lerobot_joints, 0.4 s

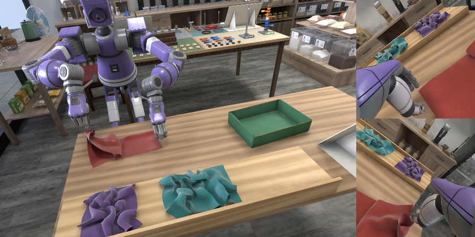R joints 114 28 -77 79 54 -75 52, 673 -96 159, 0 0 -100, 100 0 0, 0, tips 15 41 123, 16 55 124, 7 45 63, -10 44 55. L joints 98 37 -71 80 46 -65 45, 670 178 55, 0 0 -100, -100 0 0, 35, tips 15 -22 124, 21 -72 125, 4 -73 125, -12 -73 122. Torso joints 376. Base. Camera 1447 140 658, -81 14 -57, 22 97 -7
{"right_j1.pos": 114.1, "right_j2.pos": 27.6, "right_j3.pos": -77.0, "right_j4.pos": 79.3, "right_j5.pos": 53.9, "right_j6.pos": -75.3, "right_j7.pos": 52.0, "right_grip.pos": 0, "right_thumb_x.pos": 15.3, "right_thumb_y.pos": 40.8, "right_thumb_z.pos": 123.1, "right_index_x.pos": 16.4, "right_index_y.pos": 54.6, "right_index_z.pos": 124.4, "right_middle_x.pos": 6.5, "right_middle_y.pos": 44.9, "right_middle_z.pos": 62.6, "right_ring_x.pos": -9.9, "right_ring_y.pos": 43.6, "right_ring_z.pos": 55.5, "left_j1.pos": 98.3, "left_j2.pos": 36.6, "left_j3.pos": -70.6, "left_j4.pos": 80.0, "left_j5.pos": 46.2, "left_j6.pos": -64.7, "left_j7.pos": 45.3, "left_grip.pos": 37, "left_thumb_x.pos": 14.5, "left_thumb_y.pos": -22.0, "left_thumb_z.pos": 124.0, "left_index_x.pos": 21.1, "left_index_y.pos": -72.1, "left_index_z.pos": 125.4, "left_middle_x.pos": 4.2, "left_middle_y.pos": -72.5, "left_middle_z.pos": 125.2, "left_ring_x.pos": -12.5, "left_ring_y.pos": -73.1, "left_ring_z.pos": 121.8, "t1.pos": 376.3, "forward.pos": 0.0, "left.pos": 0.0, "turn_left.pos": 0.0}

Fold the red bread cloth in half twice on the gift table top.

{"right_j1.pos": 111.2, "right_j2.pos": 32.9, "right_j3.pos": -76.6, "right_j4.pos": 80.9, "right_j5.pos": 53.8, "right_j6.pos": -71.7, "right_j7.pos": 49.3, "right_grip.pos": 0, "right_thumb_x.pos": 16.9, "right_thumb_y.pos": 52.9, "right_thumb_z.pos": 118.6, "right_index_x.pos": 18.9, "right_index_y.pos": 40.7, "right_index_z.pos": 118.5, "right_middle_x.pos": 6.5, "right_middle_y.pos": 44.7, "right_middle_z.pos": 62.9, "right_ring_x.pos": -9.9, "right_ring_y.pos": 43.0, "right_ring_z.pos": 55.7, "left_j1.pos": 96.3, "left_j2.pos": 33.3, "left_j3.pos": -71.8, "left_j4.pos": 76.4, "left_j5.pos": 44.0, "left_j6.pos": -62.0, "left_j7.pos": 46.4, "left_grip.pos": 37, "left_thumb_x.pos": 14.7, "left_thumb_y.pos": -22.5, "left_thumb_z.pos": 124.0, "left_index_x.pos": 21.1, "left_index_y.pos": -71.6, "left_index_z.pos": 125.2, "left_middle_x.pos": 4.2, "left_middle_y.pos": -72.1, "left_middle_z.pos": 125.1, "left_ring_x.pos": -12.4, "left_ring_y.pos": -72.7, "left_ring_z.pos": 121.8, "t1.pos": 377.6, "forward.pos": 0.1, "left.pos": 0.2, "turn_left.pos": 0.0}
